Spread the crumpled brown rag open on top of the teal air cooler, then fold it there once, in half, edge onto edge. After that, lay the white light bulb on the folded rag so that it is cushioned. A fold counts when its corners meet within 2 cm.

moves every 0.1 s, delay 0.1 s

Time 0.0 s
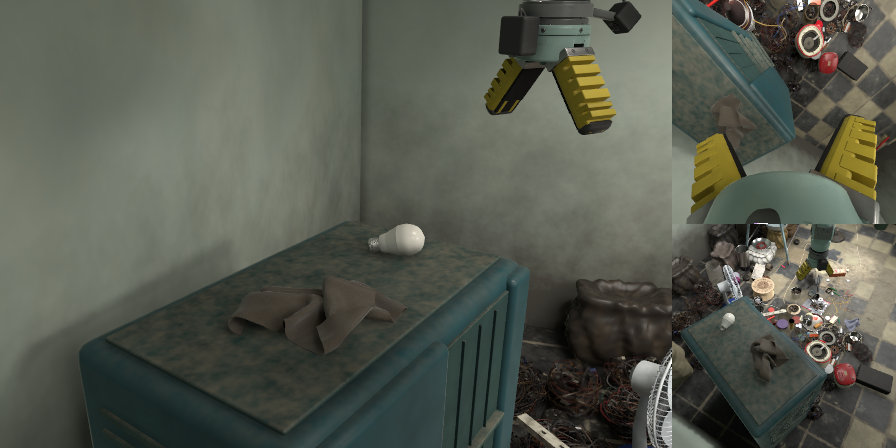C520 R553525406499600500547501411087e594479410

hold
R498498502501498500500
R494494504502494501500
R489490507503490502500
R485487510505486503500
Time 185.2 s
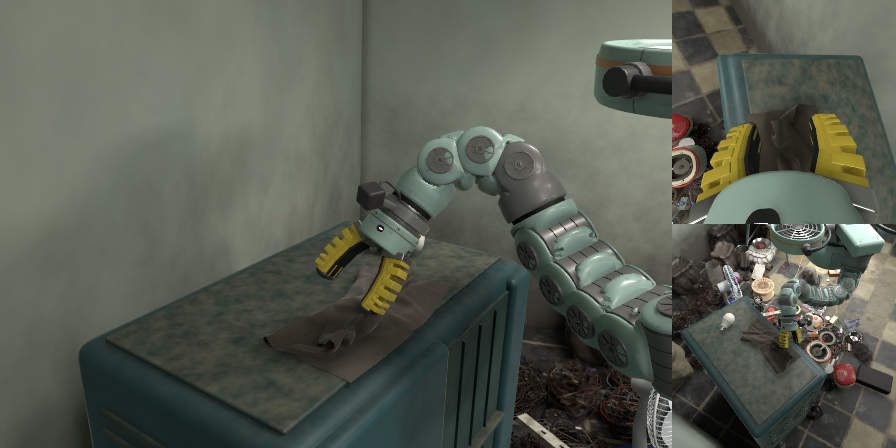C520 R504577418438575476431462562053e564562412

hold
hold
hold
R499501501499504500497
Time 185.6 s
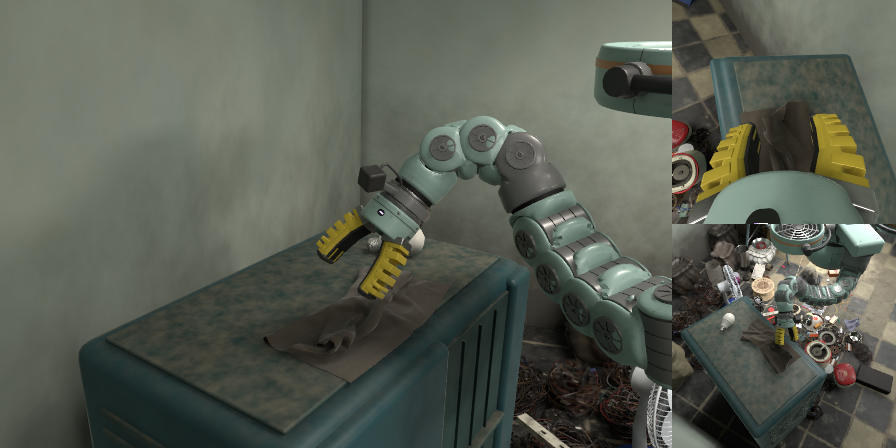C520 R504574421436573477433462564053e564560414

R496503502498508499493
R494506503496512498500
R493507505495516498489
R493508506494518498500e498508496
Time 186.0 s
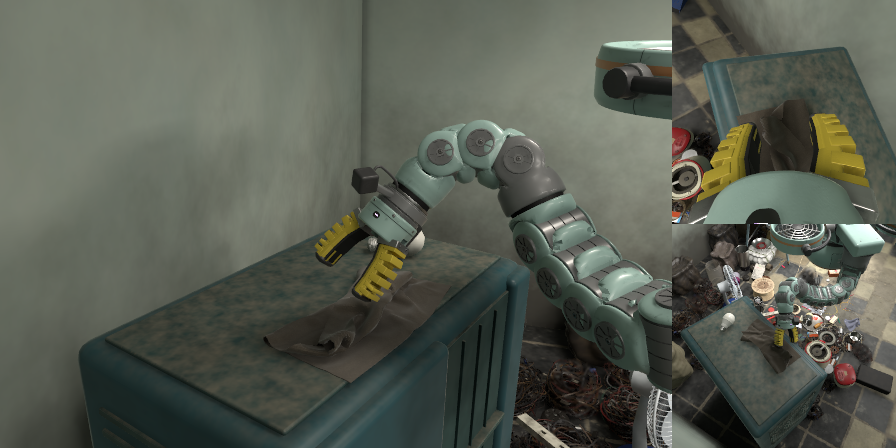C520 R502575422435574481440466572049e563561413

R493508506494518498494e497509498
R493508506494518498500
R492507506494518498494
R492507506495518498500
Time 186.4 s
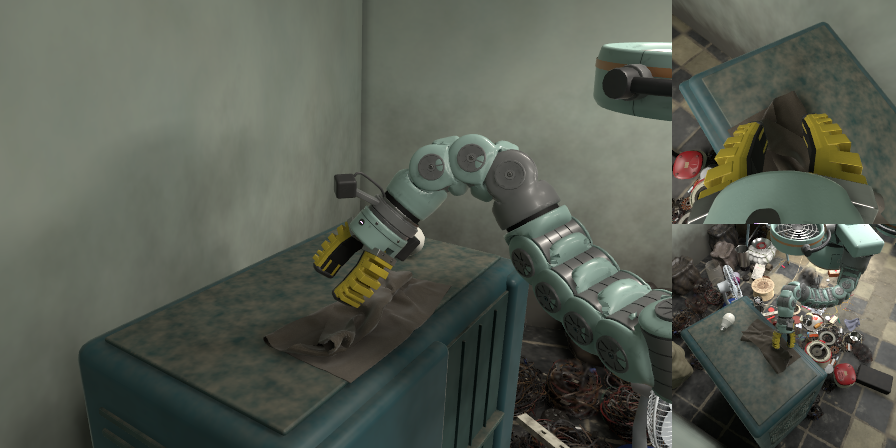C520 R499580425434575493463476590038e561564409

R493508506495518498493
R493508506494518498500
R492507506494518498494
R492507506495518498500
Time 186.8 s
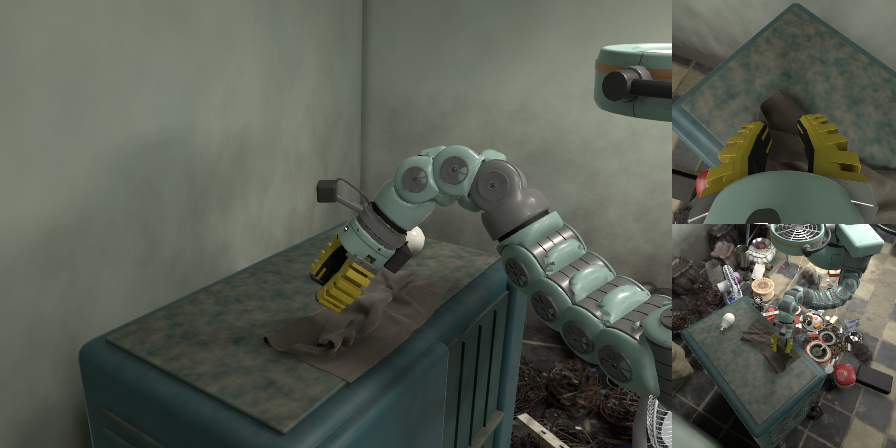C520 R496583427436577502485485598030e558564406

R492508505495518498494
R493508505495518498500
R493507505495517498495
R493507506495516498500
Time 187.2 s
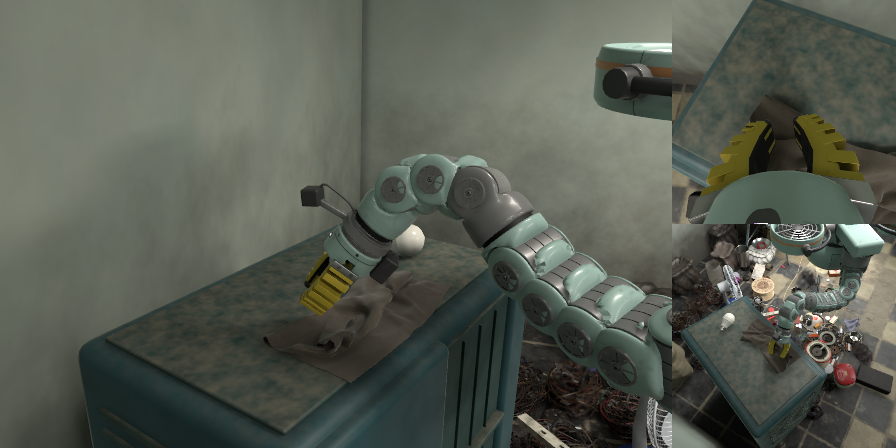C520 R492587430441580513515495599022e551563399

R494507505496514498497e488491489
R496509503497510498500e491493491
R498511502498506497500
R500512502499504497500e495498496
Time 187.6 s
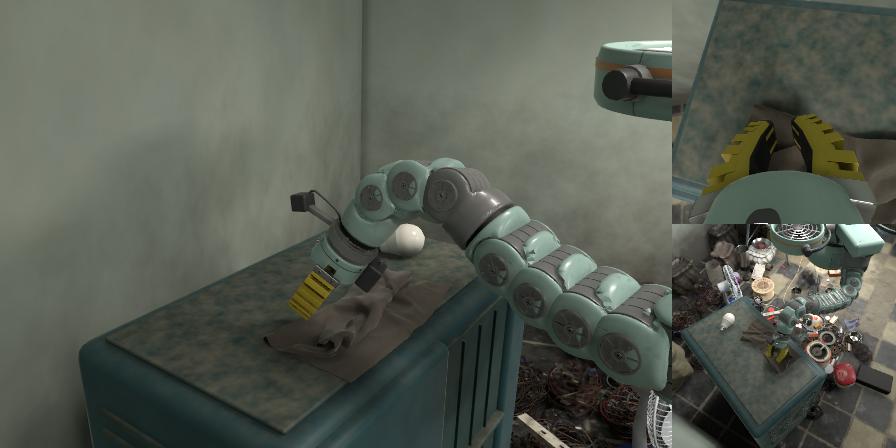C520 R490590431446582517531500595019e548560396

R500514502499503497500e495496495
R500514500499502497500e496498496
R502512497499501497500e497505498
R506506494500500498500e504505496
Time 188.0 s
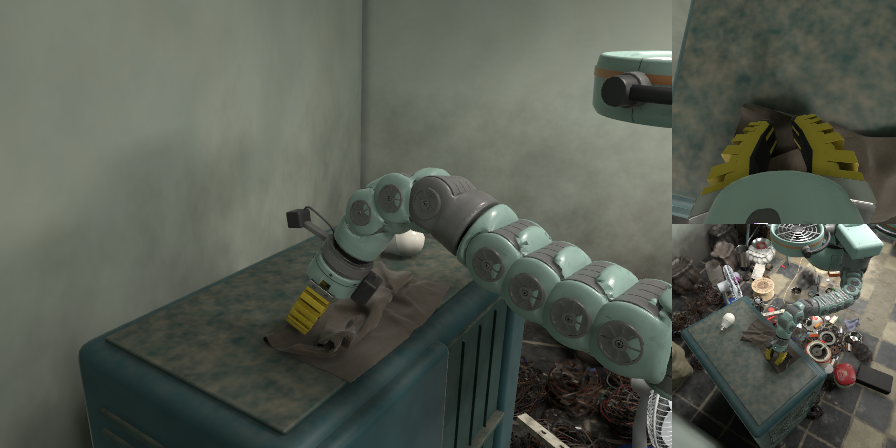C520 R490596432451585518535501594019e545559395

R509503491500499499500e508504494
R510502489500498499500e509508494
R510501490500497499500e509511497
R508498492500495500500e510510500
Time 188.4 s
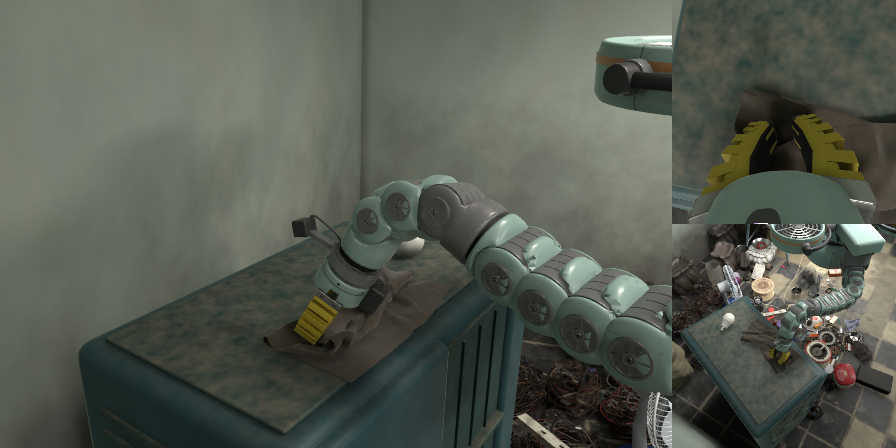C520 R493598428453586517534500594019e548562393

R507498492500494501500e510508503
R505498494500494502500e512509507
R505498494500494502500e513510511
R506500494500494501500e513511513
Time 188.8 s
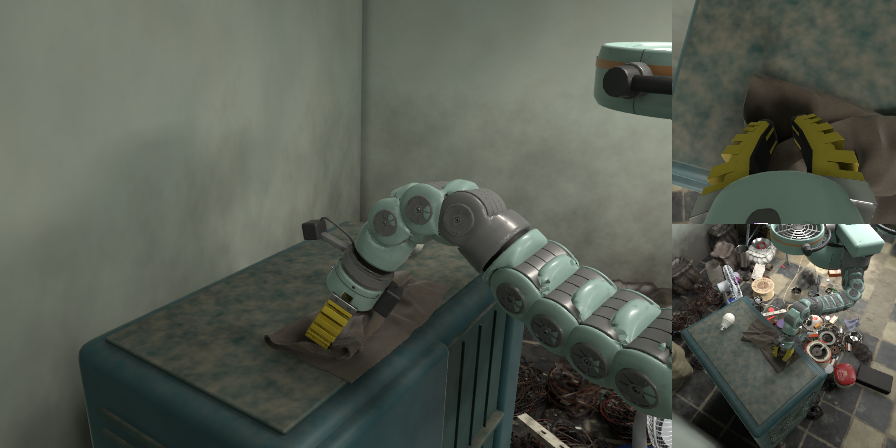C520 R496597425449585514526500597019e554567395

R506500493500493501500e513510514
R506499494500493501500e513508514
R506499494500494501500e512506513
R506499494499494501500e512505511
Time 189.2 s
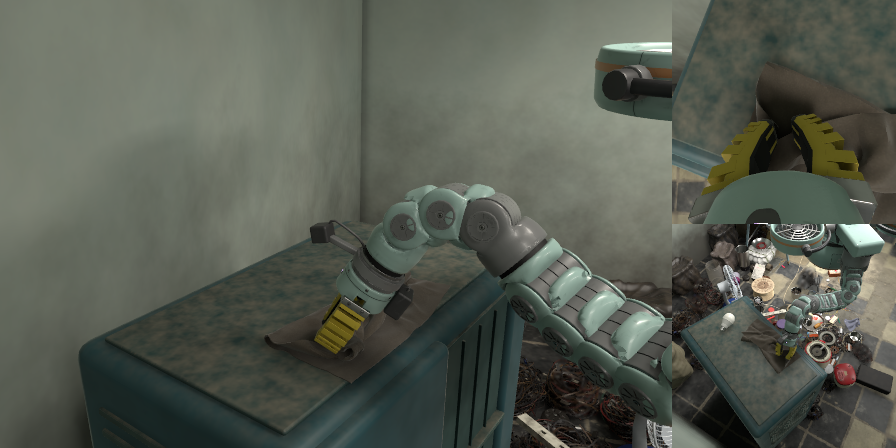C520 R499596422447584510517499599019e560571400

R506500493499493501500e511505510
R506500494499493502500e511505510
R506499494500494502500e511504510
R506501493500494501500e511504510
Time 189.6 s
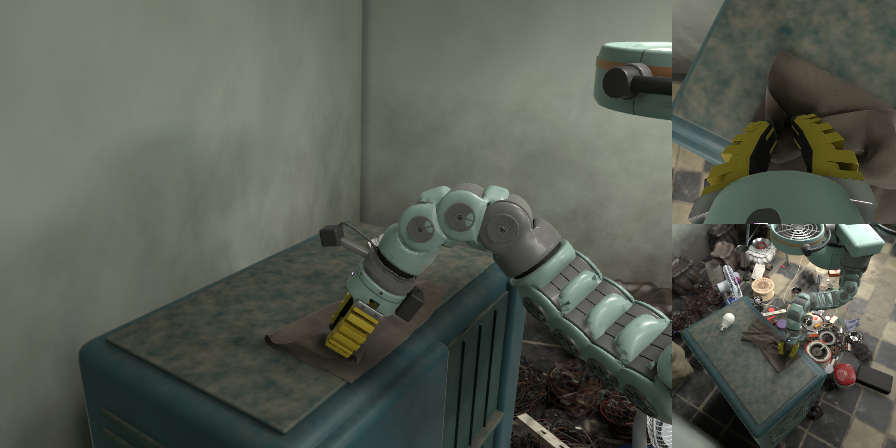C520 R502596420445583505508500600019e564572404

R507502493499494501500e510505510
R507502493499493501500e510506509
R508501493499494501500e509505509
R507500493500494501500e509505508
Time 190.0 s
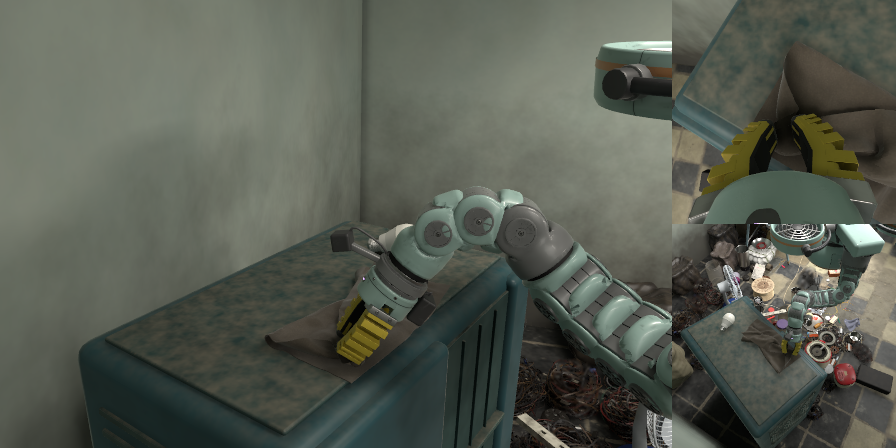C520 R505597416443582499498500600019e570575409

R507502492500493501500
R507502493499493501500
R508502492499494501500
R509501492499495502500
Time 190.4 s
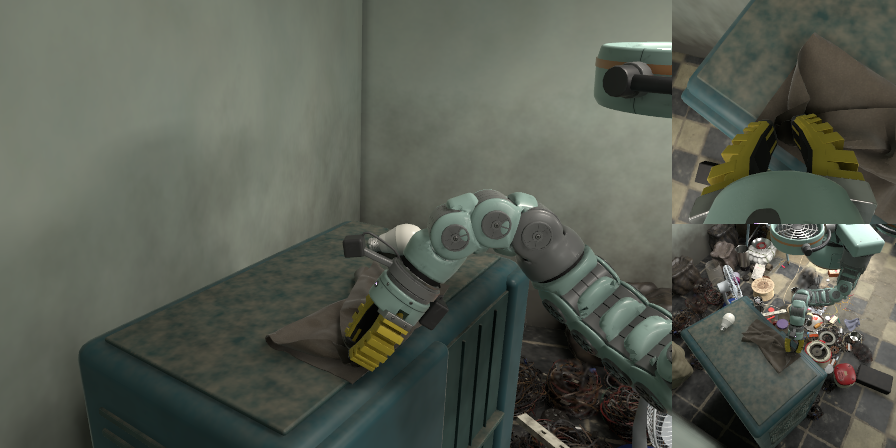C520 R508597413442581494490500599019e572577411

R510502491499495502500
R510500491499495502500
R508497492499495503500
R505490496498497506500
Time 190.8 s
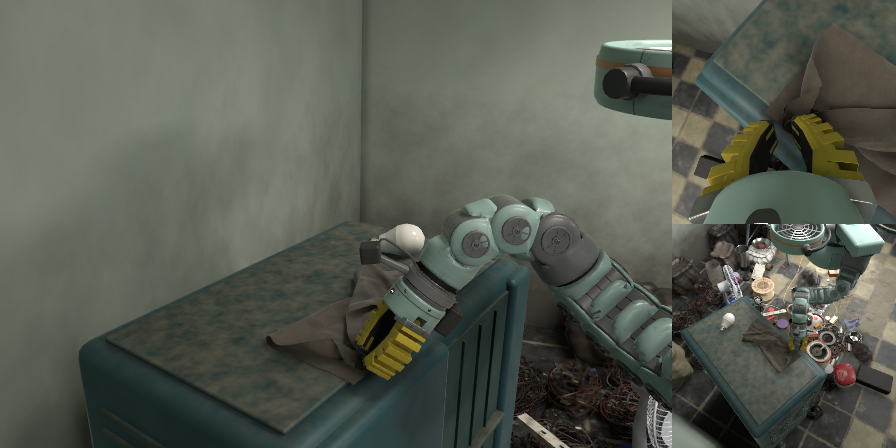C520 R512597409440579489482500598019e579578413

R502484499498499508500
R500481503498501507500
R498480508498502506507
R494478519499504503500
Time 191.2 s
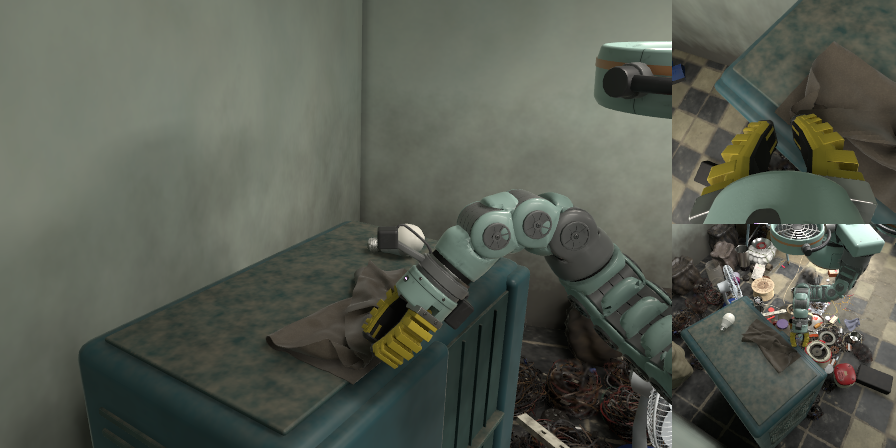C520 R513591409433573487480500598019e582577415

R490477529500506500516
R487476534501508498500
R486476535501509497513
R489481529501508497500
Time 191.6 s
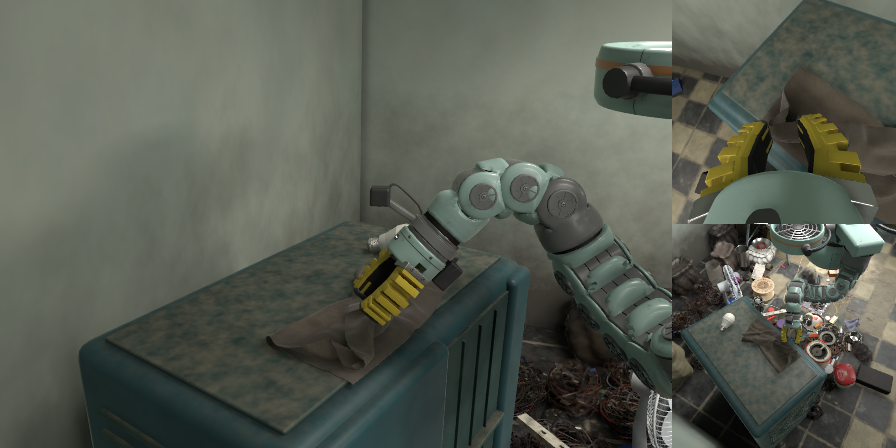C520 R510581420431572492488501599034e576570416

R492487521501506497500
R496493512
hold
hold
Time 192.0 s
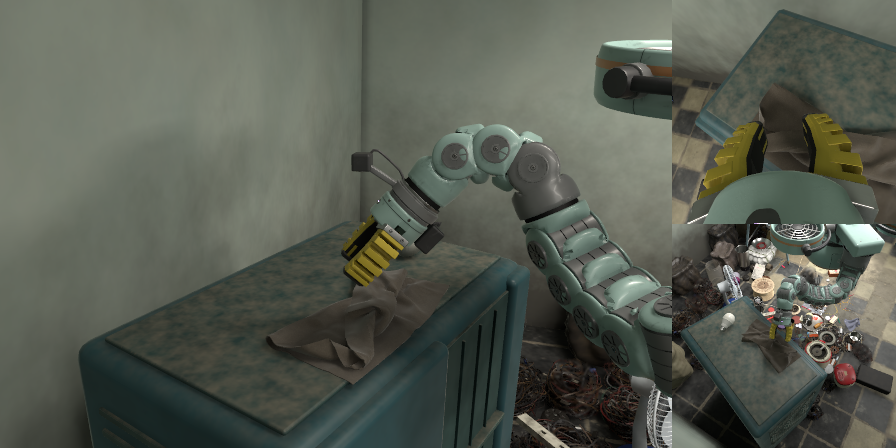C520 R506575429433574497496501600040e568563415

hold
R491504498500500498500
R480509497500499497500
R469513494500498495500e466492480
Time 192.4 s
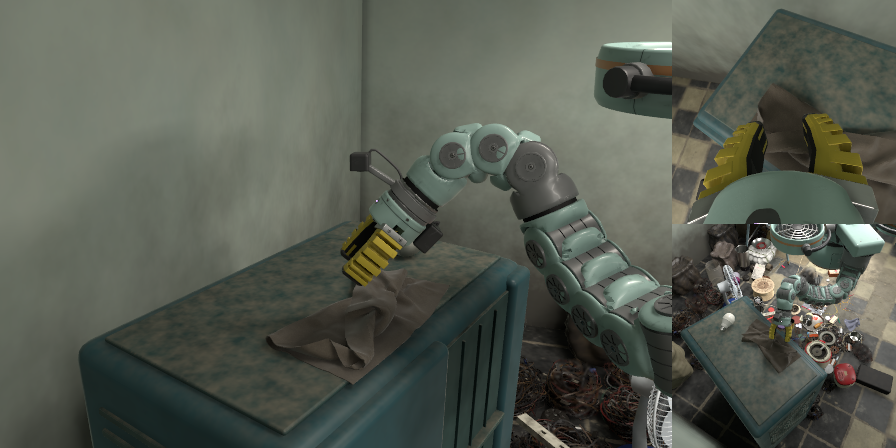C520 R504576429434575497496500600040e563562413

R464517493501497493500e460488477
R466521491501497492500e464490482
R473523494502498493500e473491488
R479523495502499493500e480488492
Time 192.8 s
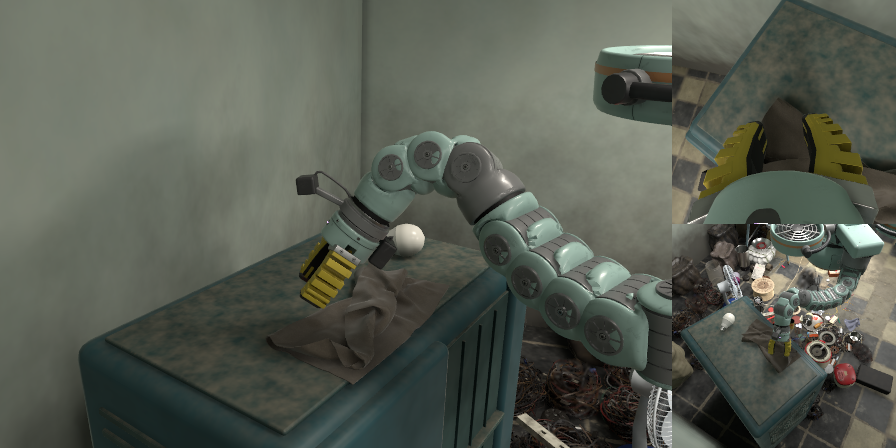C520 R491583426442581494492501600040e550559406

R483522496501499494500e485488495
R489522498501500495500
R497519500502500497500
R499512501501500499500
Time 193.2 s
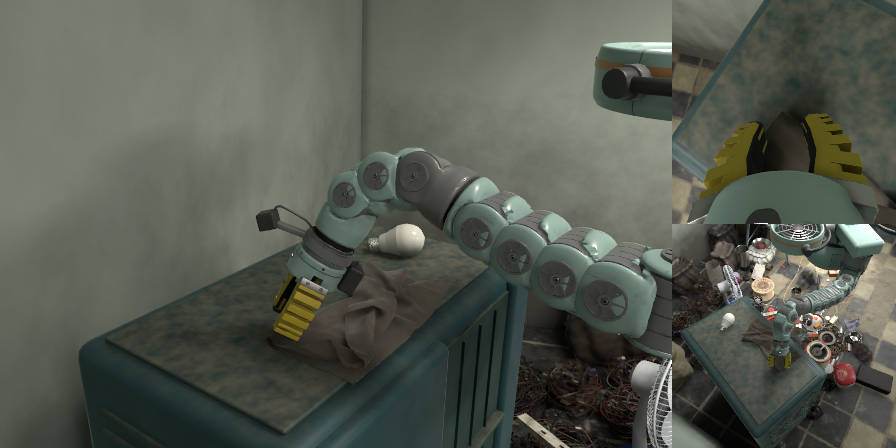C520 R483594424450587494490501599040e543554404

R499515499500500499500
R499512500
hold
hold
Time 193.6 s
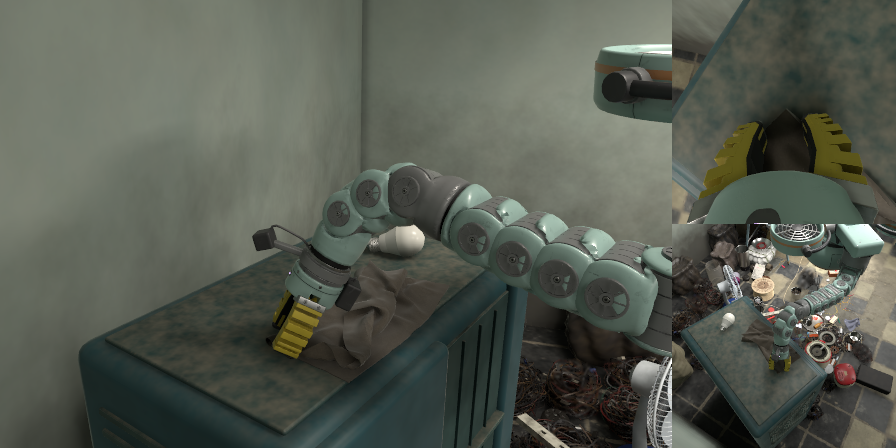C520 R483599424451587495490500599040e542555404

R501503500500500500490
R501503500500500499490
R501503500500500499490
hold
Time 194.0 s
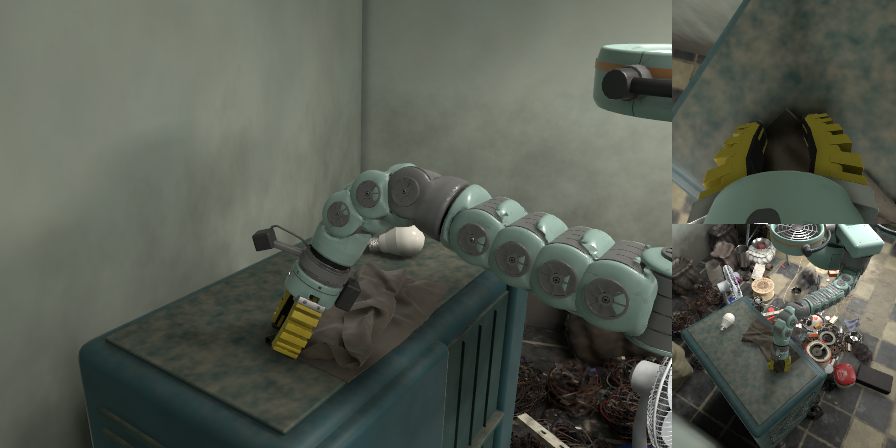C520 R483599424452587495490500599040e542555404

hold
R501503500
R501503500500500500490
R501503500500500500490
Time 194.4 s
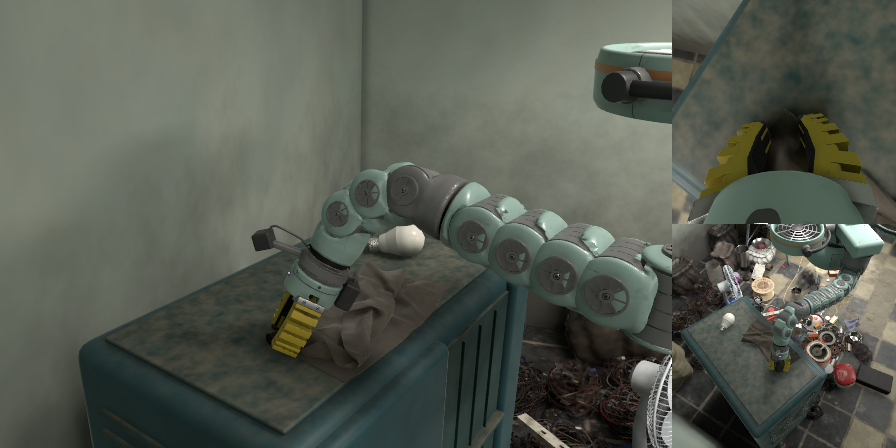C520 R483599424452587495490500599032e542555404

R501503500500500500496
hold
hold
R501503500500500499490
